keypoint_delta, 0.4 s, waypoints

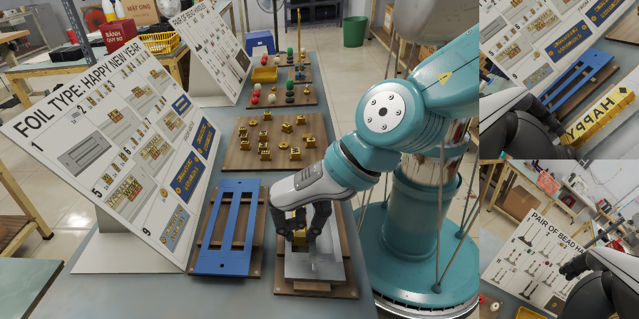R 79 60 954, 0 100 0, -92 0 38, 96, tips 15 -12 123, 21 106 124, 4 106 125. L 45 351 302, 1 100 1, 99 -1 -13, 6, tips 15 -32 125, 15 -60 126, 7 -45 64. Base. Camera 379, -7 56 82, 99 13 0

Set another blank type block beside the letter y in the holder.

L500500500496500501505500499i500500500m500500500 B500500500
